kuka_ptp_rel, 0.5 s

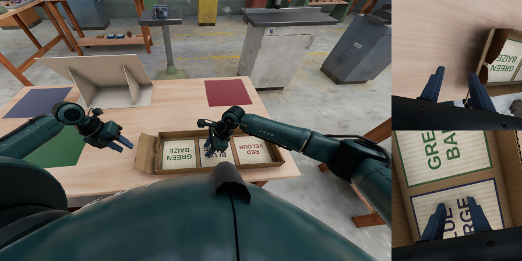R joints 59 19 -85 83 -104 66 -43, 431 20 17, -8 34 -94, 97 24 0, 36. L joints -11 63 0 114 80 -77 -146, 348 332 79, 10 -38 -92, 22 -89 39, 41. Torso joints 483. Base. Head 10 52. Camera 102 13 564, 61 11 -79, 17 -98 0

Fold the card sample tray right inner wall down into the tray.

L: PTP_REL {A1 -0.79, A2 -0.95, A3 -0.49, A4 -1.82, A5 -0.33, A6 1.42, A7 -2.15}
L: GRIP(34.6)
